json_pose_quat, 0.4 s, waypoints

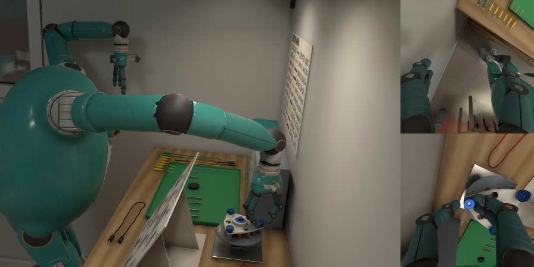R 511 -458 100, 0 1 -100, -100 1 0, 24, tips 0 -22 145, 12 20 146, -12 20 146. L 253 376 298, 0 0 -100, 0 -100 0, 126, tips 0 75 145, 12 -74 147, -12 -74 147. Base. Camera -51 -1385 691, 34 89 -31, 94 -34 7
{"right": {"position": [0.511, -0.458, 0.100], "rotation": [0.002, -0.703, 0.711, 0.003], "gripper": 0.024, "thumb": [0.000, -0.022, 0.145], "index": [0.012, 0.020, 0.146], "middle": [-0.012, 0.020, 0.146]}, "left": {"position": [0.253, 0.376, 0.298], "rotation": [0.001, -1.000, 0.000, -0.001], "gripper": 0.126, "thumb": [0.000, 0.075, 0.145], "index": [0.012, -0.074, 0.147], "middle": [-0.012, -0.074, 0.147]}, "base": [0.000, 0.000, 0.000]}

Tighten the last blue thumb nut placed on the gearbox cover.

{"right": {"position": [0.510, -0.457, 0.100], "rotation": [0.002, -0.874, 0.486, 0.000], "thumb": [0.000, -0.021, 0.146], "middle": [-0.012, 0.019, 0.146]}}
